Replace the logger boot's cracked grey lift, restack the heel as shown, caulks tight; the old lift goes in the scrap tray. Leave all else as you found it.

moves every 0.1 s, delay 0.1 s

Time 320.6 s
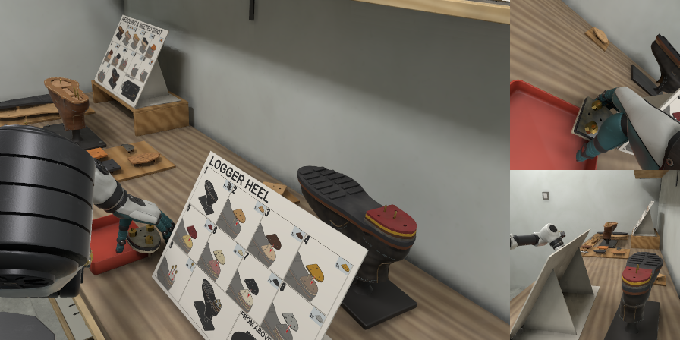C526 R445657465500600501588500547094t515492624i521601625m504601626r487601622l472601604e435602374

R499470499
R499463499
R500458499
R500448500
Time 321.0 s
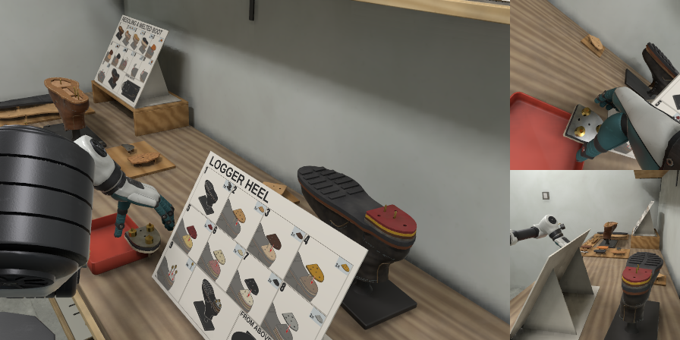C526 R445645465500600501588500547094t515492624i521601625m504601626r487601622l472601604e434602373

R501440502
R503433504
R505432504
R511433502
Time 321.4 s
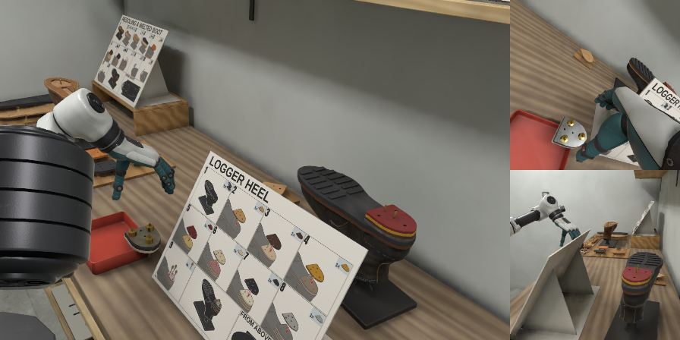C526 R446620467500600501588500547094t515492624i521601625m504601626r487601622l472601604e432597377

R518436499
R531441497
R543450495
R553464490
